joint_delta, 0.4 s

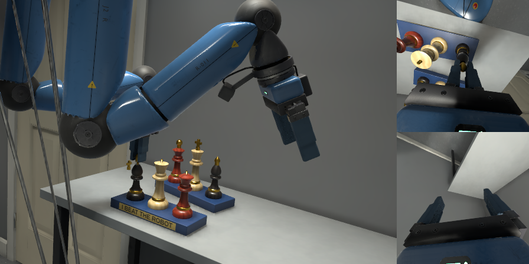R joints 26 -10 144 0 -107 4, 375 -358 328, 41 -20 -89, 49 87 3, 94. L joints -6 -13 118 0 -105 30, 349 187 157, 0 1 -100, -41 91 0, 17. Torso joints 831. Base. Camera -178 -814 467, 58 79 -19, 81 -57 10

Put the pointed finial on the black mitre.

L498499495500507502484 B500500500
